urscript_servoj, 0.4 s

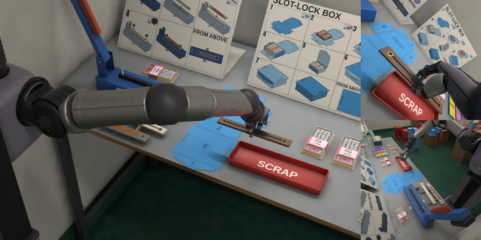R joints 170 67 -25 90 -44 -22 -26, 452 -486 113, 0 0 -100, 100 -1 0, 18, tips 13 25 104, 20 56 105, 5 56 105, -9 36 46. Torso joints 771. Camera -685 -938 1239, 64 38 -67, 49 -87 -3
servoj([2.9687, 1.1640, -0.4416, 1.5691, -0.7668, -0.3801, -0.4562])
rq_move(197)
set_thumb([0.013, 0.025, 0.104])
set_index([0.020, 0.056, 0.105])
set_middle([0.005, 0.056, 0.105])
set_ring([-0.009, 0.036, 0.046])
set_torso([0.771])

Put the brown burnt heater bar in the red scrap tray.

servoj([2.8517, 1.2757, -0.3656, 1.3077, -0.5391, -0.4951, -0.8019])
rq_move(243)
set_thumb([0.016, 0.047, 0.095])
set_index([0.019, 0.044, 0.102])
set_middle([0.005, 0.044, 0.100])
